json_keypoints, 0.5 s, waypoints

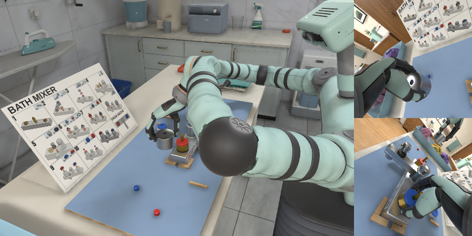R 548 -92 72, 0 1 -100, 17 99 1, 41, tips 13 14 105, 20 67 105, 5 68 105. L 547 216 184, 0 0 -100, -79 -61 0, 43, tips 13 -12 104, 20 -66 105, 5 -69 105. Base. Camera 264 759 587, 36 -79 -50, -92 -40 -3
{"right": {"points": [548.2, -93.1, 191.7, 542.5, -122.4, 71.5, 552.8, -62.3, 71.8], "thumb": [13.0, 13.9, 104.5], "index": [19.9, 67.2, 105.5], "middle": [5.0, 67.7, 105.2]}, "left": {"points": [546.9, 216.3, 304.4, 522.1, 197.1, 184.4, 572.0, 235.8, 184.5], "thumb": [12.7, -11.6, 104.4], "index": [20.2, -66.1, 105.1], "middle": [5.4, -68.6, 105.0]}, "base": [0.0, 0.0, 0.000]}

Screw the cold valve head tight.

{"right": {"points": [547.1, -92.2, 191.2, 547.4, -127.5, 71.2, 546.9, -57.3, 71.1], "thumb": [13.0, 8.0, 104.5], "index": [19.9, 71.5, 105.5], "middle": [5.0, 70.5, 105.2]}, "left": {"points": [546.8, 216.2, 304.7, 527.8, 201.7, 184.7, 566.1, 231.3, 184.8], "thumb": [12.9, -27.8, 101.3], "index": [18.8, -59.3, 104.5], "middle": [5.4, -60.0, 103.1]}, "base": [0.0, 0.1, 0.000]}
